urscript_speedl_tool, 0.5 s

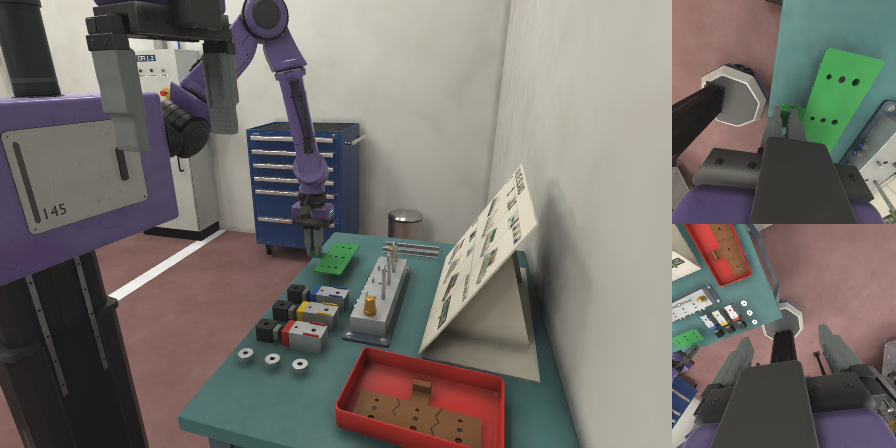R -138 43 369, 0 100 0, -47 0 -88, 94. L -63 423 944, 0 100 0, 95 0 -30, 11. Base. Camera 468, -1 35 94, 100 2 0

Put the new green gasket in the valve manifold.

speedl(in_tool([0.000, 0.000, 0.000, 0.00, 0.00, 0.00]), a=5) # right
rq_move(0) # right
speedl(in_tool([-0.015, 0.015, -0.136, 0.00, 0.00, 0.00]), a=5) # left
rq_move(255) # left
set_base([0.000, 0.000, 0.000])
